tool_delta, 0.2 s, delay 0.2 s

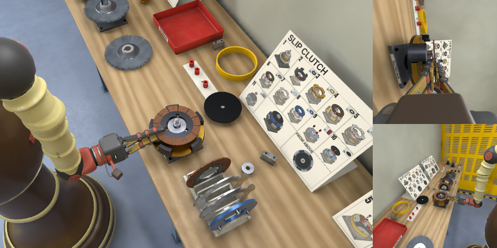R -89 851 515, 90 3 44, 2 -100 2, 4. Base. Camera 962, 0 84 54, 100 0 0

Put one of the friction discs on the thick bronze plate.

R501493500499500500496 B500500500
